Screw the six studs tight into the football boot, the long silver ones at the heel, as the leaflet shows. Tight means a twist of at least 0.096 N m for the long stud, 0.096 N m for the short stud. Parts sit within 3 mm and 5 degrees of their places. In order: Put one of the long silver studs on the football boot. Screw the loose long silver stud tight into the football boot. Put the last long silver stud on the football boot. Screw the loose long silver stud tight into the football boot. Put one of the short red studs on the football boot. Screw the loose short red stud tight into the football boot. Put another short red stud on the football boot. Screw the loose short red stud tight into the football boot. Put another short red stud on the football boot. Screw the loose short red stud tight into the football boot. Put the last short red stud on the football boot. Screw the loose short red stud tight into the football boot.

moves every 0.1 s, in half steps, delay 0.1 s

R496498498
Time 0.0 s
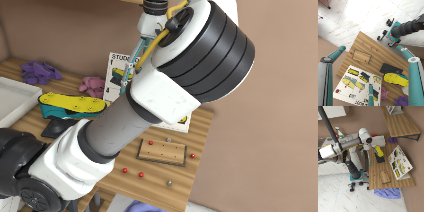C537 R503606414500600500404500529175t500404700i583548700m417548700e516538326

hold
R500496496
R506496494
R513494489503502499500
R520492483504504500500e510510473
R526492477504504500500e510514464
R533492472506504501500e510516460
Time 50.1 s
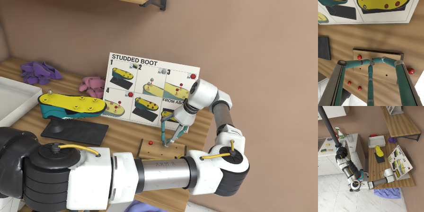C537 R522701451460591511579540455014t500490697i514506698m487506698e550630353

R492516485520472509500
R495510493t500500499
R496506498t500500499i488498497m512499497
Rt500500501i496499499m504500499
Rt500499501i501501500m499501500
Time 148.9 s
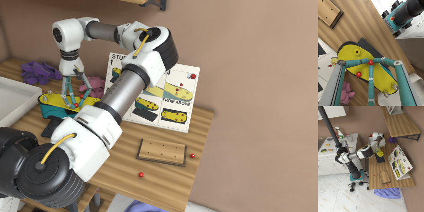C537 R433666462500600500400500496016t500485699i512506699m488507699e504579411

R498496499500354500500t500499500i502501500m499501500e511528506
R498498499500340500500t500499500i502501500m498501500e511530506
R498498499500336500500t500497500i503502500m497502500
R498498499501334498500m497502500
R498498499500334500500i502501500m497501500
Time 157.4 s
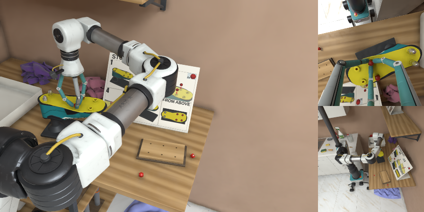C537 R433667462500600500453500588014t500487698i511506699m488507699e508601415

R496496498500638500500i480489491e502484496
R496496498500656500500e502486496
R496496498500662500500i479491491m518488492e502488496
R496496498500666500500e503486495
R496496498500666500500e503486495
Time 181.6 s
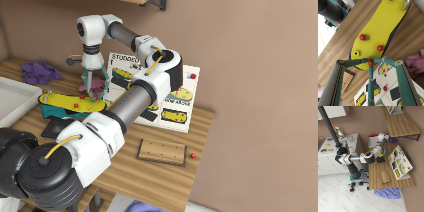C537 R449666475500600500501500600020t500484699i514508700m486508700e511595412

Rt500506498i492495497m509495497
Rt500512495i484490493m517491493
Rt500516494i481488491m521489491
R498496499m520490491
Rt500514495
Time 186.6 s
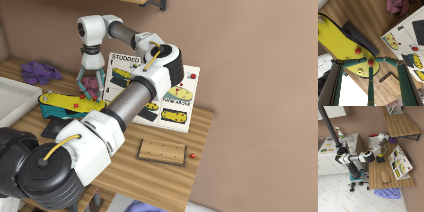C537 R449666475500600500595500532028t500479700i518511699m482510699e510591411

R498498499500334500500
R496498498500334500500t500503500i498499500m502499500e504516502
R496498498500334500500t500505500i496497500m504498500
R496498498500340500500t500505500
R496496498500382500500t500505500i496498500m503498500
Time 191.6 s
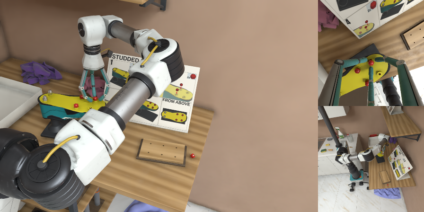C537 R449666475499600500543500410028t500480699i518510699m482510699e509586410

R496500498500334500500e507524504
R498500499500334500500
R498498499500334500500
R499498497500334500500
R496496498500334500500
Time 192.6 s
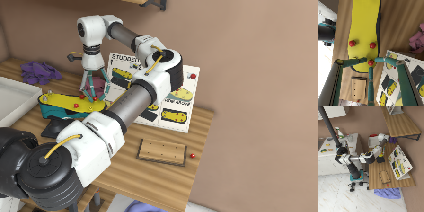C537 R449666475500600500544500590027t500480699i517510699m483510699e511594411

R496498498500384500500t500504500i497498500m503498500
R498498499500432500500t500504500i497498500m503498500
Rt500504500i496498500m503498500
Rt500501500i499499500m501500500
Rt500506498i492495497m508496497
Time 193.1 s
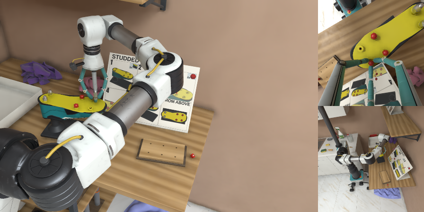C537 R449666475500600500473500596017t500486699i513508700m486507699e511596412

Rt500512495i484490493m516492493
R496498498500508500500t500516494i480488491m520490492
R496498498500550500500
R496496498500598500500
R496496500500638500500m518490493e496486500
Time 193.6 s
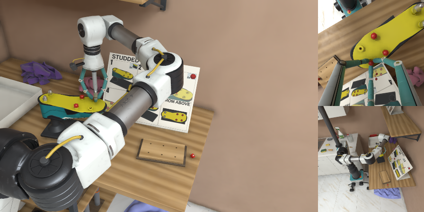C537 R449667475500600500478500597014t500487699i512507699m488507698e511596412

R496496500500656500500e496480498
R496496500500662500500e496482498
R496496500500666500500e498484499
R496496500500666500500
R496496498501666498500
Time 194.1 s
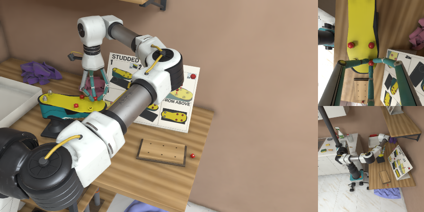C537 R449667475500600500577501564014t500487699i512507699m488507699e511592411

R496496498500666500500
R496496498500666500500e498480495
R498496499500668500500e496478495
R498496499500666500500t500514495m518488492
R498496499498666499500
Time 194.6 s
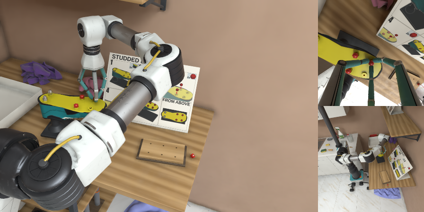C537 R449667475500600500595500469014t500487698i512506699m489508699e510589410

R498496499500666500500
R499498497500666500500i479491491m517487492
R496498498501668498500e494474494
R496498498500666500500e491472495
R496496498498666499500e488470496
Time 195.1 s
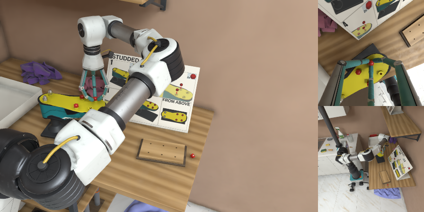C537 R449667476500600500502500400014t500487699i512507699m488507699e508584409

R496498498500666500500e488474496
R496496498500666500500e488474496
R496496498500666500500e487472495
R496496498500666500500
R496498498500668500500
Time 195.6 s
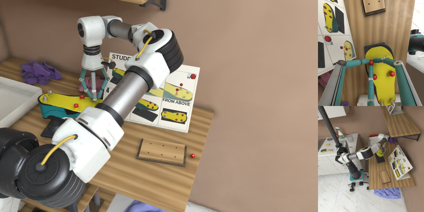C537 R449667475500600500416500445014t500487699i512507699m488506699e507579409

R496496500500652500500t500511496i485492494m513492494
R496496500500570500500t500504499i495497499m505498499
R496496498500474500500t500499500i501500500m500501500
R496498498500398500500i501501500m499501500
R499498497500360500500t500499500i501501500m498501500e515530506
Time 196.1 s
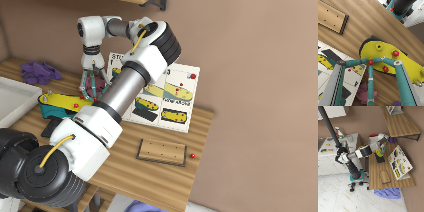C537 R449667475500600500400500508018t500484699i513507699m487506699e505576408

R498498499500348500500t500499500i502501500m498501500
R498498499500344500500t500497500i503502500m497502500
R498498499500342500500
R498496499500342500500t500498500m498502500
R499496497500342500500t500498500i501501500e512528504
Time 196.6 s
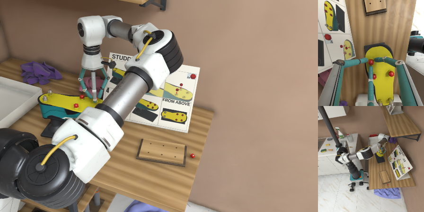C537 R449667475500600500441499419025t500481699i517509699m484509699e508582409

R498498499501342498500i501501500e510524503
R498498499502342501500m499501500e509526505
R496498498502340501500e509526505
R496498498500340500500
R496498498500340500500
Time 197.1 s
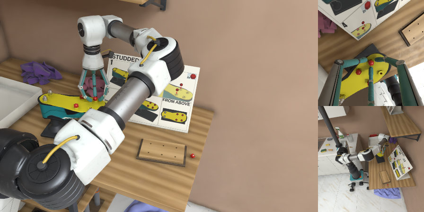C537 R449666475500600500532500405028t500480699i518510699m482510699e509586410

R496498498500342500500
R498498499500342500500
R498498499502342501500e508522502
R499498497502342501500e507518499
R499498497500342500500
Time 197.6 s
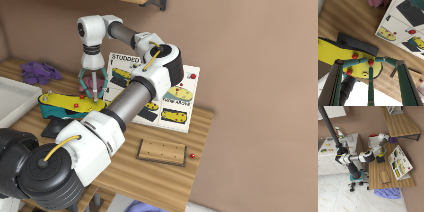C537 R449666476500600500600500494029t500480699i518510699m482510699e510591411

R496498498500342500500
R498500499500342500500
R496498498500340500500t500502500i498499500m501499500
R498498499502340501500t500504500i496497500m506496500
R496498498500348500500t500504500m503498500e504514500
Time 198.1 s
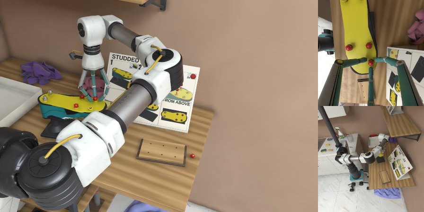C537 R449667475500600500553500585026t500481699i517510699m483510699e511595411

R498498499500390500500t500504500i496498500m504498500
R498498499500436500500t500504500i496498500m504498500
Rt500504500
Rt500504498i494496497m505497498
Rt500509496i488492494m512494495
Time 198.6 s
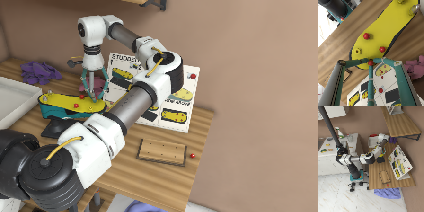C537 R449667475499600500497500600017t500485700i512508700m487507700e511596411

Rt500514495i482488492m518490492
R496496498501508498500t500517494i479486491m521489491
R496496498501546498500t500523491i472482486m528485486
R496496498501590498500i471481485m529484485
R496496498500626500500t500523491m528483486
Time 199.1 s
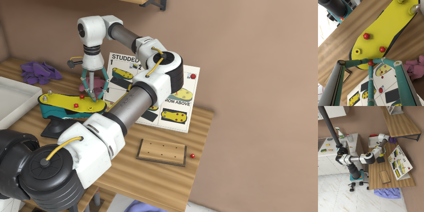C537 R449667475500600500508500600014t500487698i511507699m489507698e511595411

R496496500500644500500i470482485m527482486e496484498
R496496500500650500500t500524490i469482484m528481485
R496496500500652500500i468481483m529481484
R496496498500654500500
R496494498500654500500
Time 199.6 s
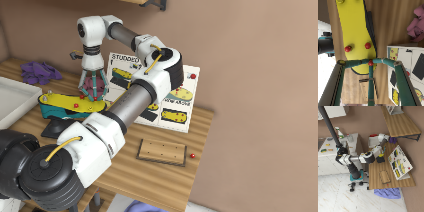C537 R449667475500600500586500551013t500487698i511507699m489507698e511592411

R496494498500654500500e498480495
R496494498500654500500e496478495
R496496498500654500500e497476494
R496496498500654500500
R496496498500654500500
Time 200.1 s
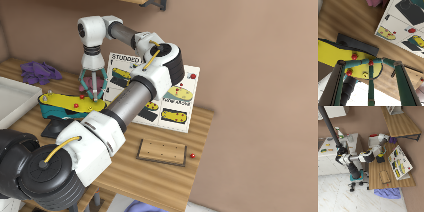C537 R449667475500600500592500461013t500487698i511507699m489507698e510589410

R496494498501654498500m529479484
R496496498500654500500
R496496498500654500500e490476497
R496496498500654500500e491474495
R496496498498654499500e487470495
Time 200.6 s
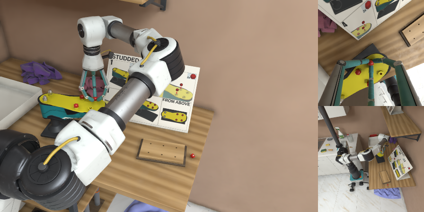C537 R449667475500600500513500401013t500487698i511507699m489507698e509585409

R496496498500654500500
R498496499500654500500
R496494498500654500500
R496494498500650500500
R496496498500634500500
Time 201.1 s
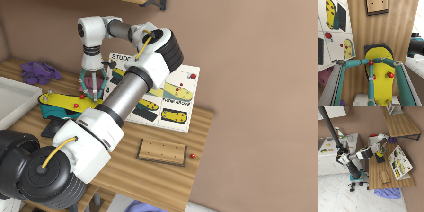C537 R449667475500600500415500447013t500487698i511506699m489507698e506578408

R496494498500614500500
R497496496500590500500e488480496
R497494496500570500500i466484483m525477485
R497494496500544500500i465487483m524475485
hold
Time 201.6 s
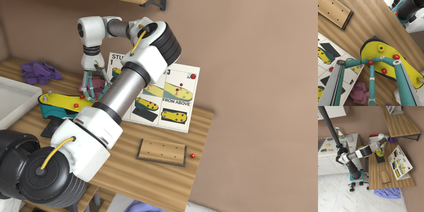C537 R449667475500600500400500509013t500486698i513502699m492509698e504574407

Ri464490483m523473484
Rm522472484
Ri463491483m522471484
hold
R497496496500502500500i463492483m522470484
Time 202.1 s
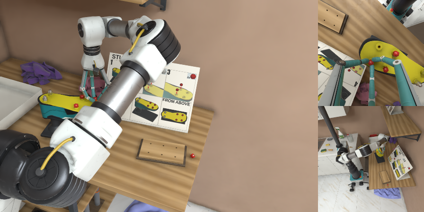C537 R449667475500600500402500519013t500486698i513502698m492509698e504573407

R497496496500508500500
R497496496500514500500
R497496496500514500500t501524490i463493483m522469483
hold
Rt501524490i462494483m521468483
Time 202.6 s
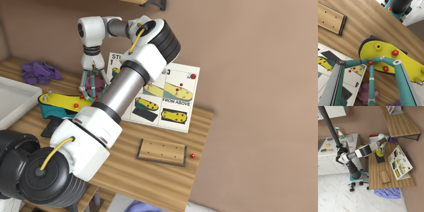C537 R449667475499600500403499525013t500486698i512503698m490508698e504573407

hold
hold
hold
R495494502t501523491i464490483m527489487
R497492510t500517494i475486487m527504492
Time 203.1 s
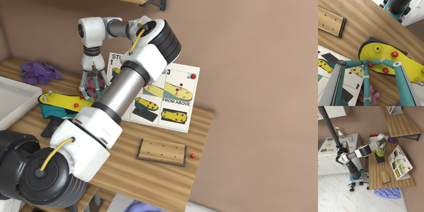C537 R449667473499600499403500525007t500495695i501507696m492485692e504573407

Rt500505500i491480494m513511500
Rt500481509i528505512m485518511
Rt500480509i529507513m485518510
R499500497m488517508
Rt500484506i523503508m490518506
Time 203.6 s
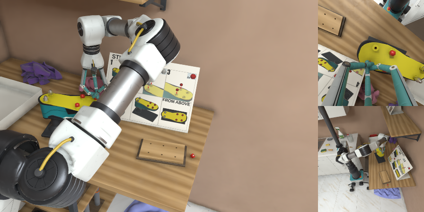C537 R448665475499600500403499526007t500503694i488506692m496488694e504573407

Ri520501507m490521507
Rm488524507
Rm487527508
Rm485530508
Rt500483506m484532509
Rt500480507m483535509
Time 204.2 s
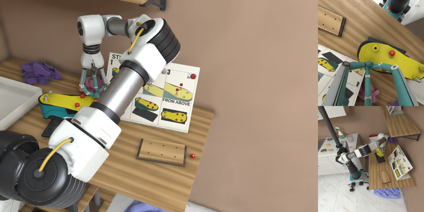C537 R449665475499600500403499526005t500503694i491508693m494490695e504573407

Rt500478507m483537509
R495506504t500485504i510499502m483539507
R491498504t500490501i507501500m479542506
R486492506t500501499m477540506
R484488509500498500500t500496499i507503500m471544505
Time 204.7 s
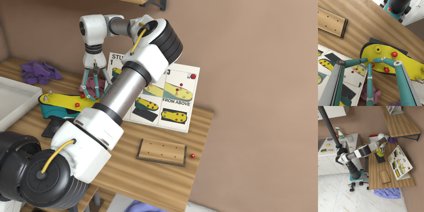C537 R451664474500600500404500527016t500483700i514508699m491502697e504572406

R484488514t500497500i504502500m472543505
R486492518t500495500i504502500m469540503
Rm506486499
R503490504m515471499
Rm516474498
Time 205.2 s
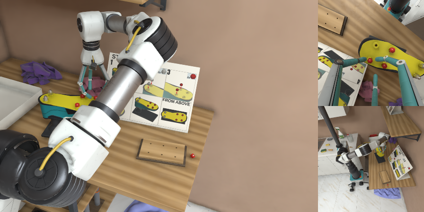C537 R449663477500600500403500526042t500477700i520511700m473525701e502572407

Rm507487498
hold
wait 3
R496500498
hold
R495502497
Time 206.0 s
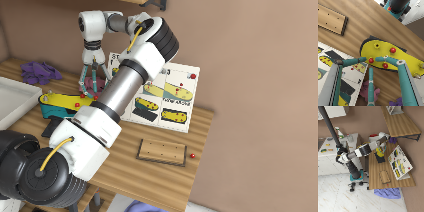C537 R450663477500600500403500526034t500477700i520511700m480512699e502572407

hold
R496500498
hold
hold
R513486493
R530476486
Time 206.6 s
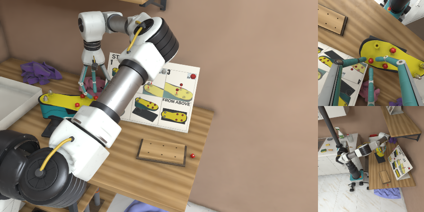C537 R450663477500600500403500526034t500477700i520511700m480512699e503572407

R562474476500502500500
R592482467
R618494461500504500500
R633504455
R645512448e600536422
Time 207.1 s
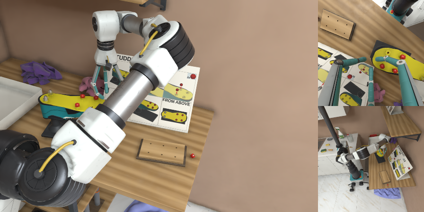C537 R465660472500600500404500527034t500477700i520511700m480512699e512571400

R653518446498504499500e601544416
R663524444
R669530442498504499500e597564407
R673538442499504497500e591570406
R675544443501504498500e579568406
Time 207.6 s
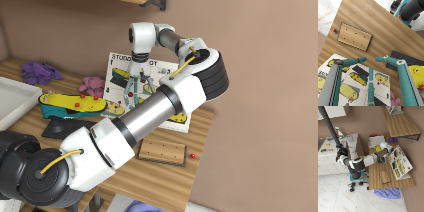C537 R500665461499600500404499529034t500477700i520511700m480512699e535582379

R672550444501504498500e568568409
R665556445499504497500e558572416
R657564447498504499500e548570426
R651574451498504499500
R636582457499504497500
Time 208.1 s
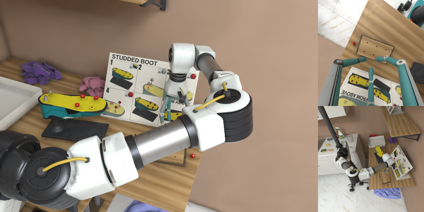C537 R530676452499600500405499531034t500477700i520511700m480512699e545592365

R620590462501504498500
R598594468
R578598473501502498500
R553592481501502498500e509552491
R532582487
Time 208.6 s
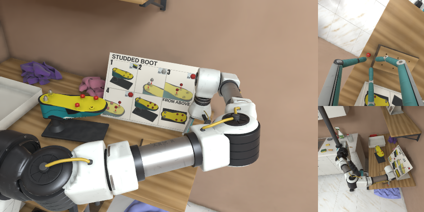C537 R552696445499600500406499534034t500477700i520511700m480512699e550604357

R514556494501502498500
R504528497
hold
hold
hold
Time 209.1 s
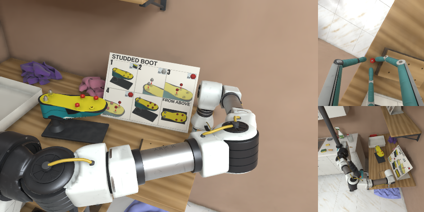C537 R554703444500600500406500534034t500477700i520511700m480512699e550608357

R497508496
R497516494500498500500
R497524494
R497524494
R497520496
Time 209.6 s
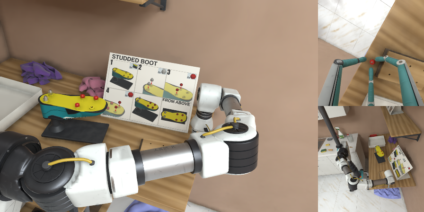C537 R554706444500600500406500534034t500477700i520511700m480512699e550609357

R497514496t500503500i497499500m502499500
Rt500509500i493496500m507496500
R498502499t500503500i499499500m502499500
Rt500505498i493496498m506496498
Rt500509497i488493496m511493496
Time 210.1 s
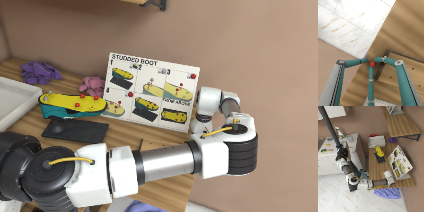C537 R554709443500600500406500534022t500483699i515508699m484509699e550610357

Rt500511496i485492495m514492495
Rt500507498
Rm514495496
Ri487496496
hold
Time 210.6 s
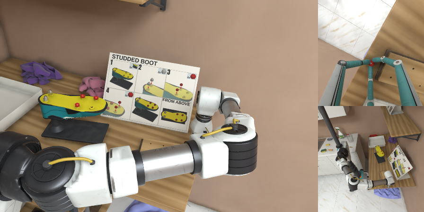C537 R554709443500600500406500534012t500491697i513504698m486506698e550610357

Ri486497495
R497492496
R499488497t500502499
R499482497
R499480497
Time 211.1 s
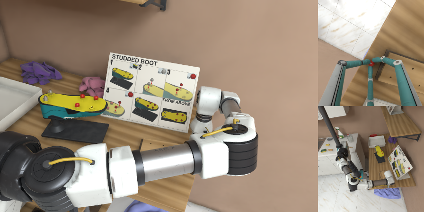C537 R554708443500600500406500534013t500491697i513504698m486506699e550610357

R498482499i486498496m514496495
Rt500503500
Rm515496495
R496496498
Ri485498495
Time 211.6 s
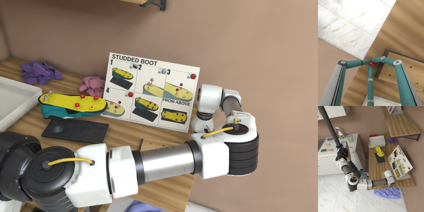C537 R555706443500600500406500534012t500491697i513504699m486506699e551609357

Rt500502499
R496496498498498499500
R495488502492486494500i485498495
R488478505484472487500
R477472513475454482500m515496495
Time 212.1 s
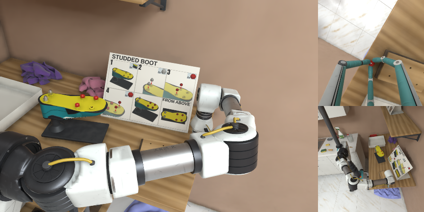C537 R554705443502600497404503528012t500491697i513504699m486506699e550608359

R465468515467442478500
R453470520456430477500i484499495
R442474524447424476500e437470632
R434480526439418479500e420476647
R427484527431416484500i485498495m515497495
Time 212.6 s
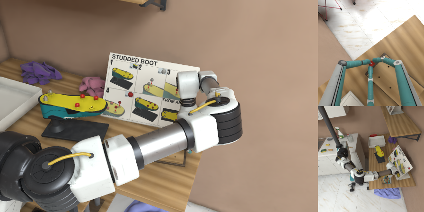C537 R547700446523594474404518480012t500491697i512505699m486506699e541602380

R425492526424418489500
R423498525420422494500t500501500
R426502524415428498500
R430504522415434502500m516496495
R434512517418442506500
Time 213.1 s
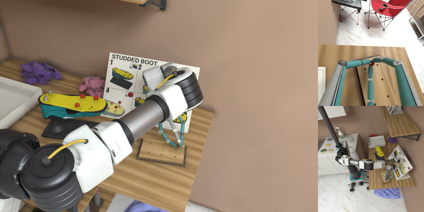C537 R535698449548571448429495429013t500491697i512505699m486506699e518606409

R442520512423450509500
R458526503432460509500
R475528496443470508500
R488526493463482505500
R496520495480490503500
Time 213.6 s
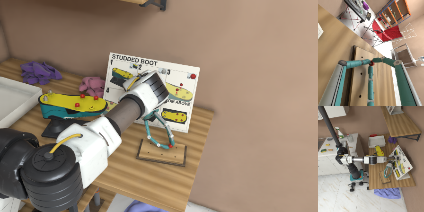C537 R529701450559549436450460423013t500491697i512505699m486506699e501618420

R497512496i484498495
R498506499i488498496m512497496
Rt500501500i496499499m504499499
Rt500499500i501500500m499500500
R497498496t500498500i501501500m499501500
